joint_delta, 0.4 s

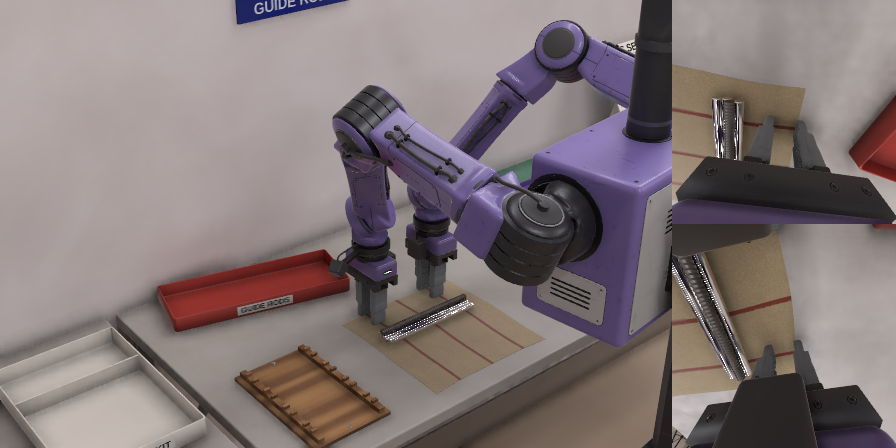R joints 109 3 35 89 -46 -48 -8, 485 -54 817, 0 0 -100, 99 -14 0, 28. L joints 111 3 29 87 -37 -44 -36, 504 88 815, 0 0 -100, 99 -14 0, 29. Torso joints 780. Base. Camera -582 1209 1815, 64 -61 -46, -70 -72 -2

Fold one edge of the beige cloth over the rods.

R493498497494497504498500 L490498499490499502497497 B500500500
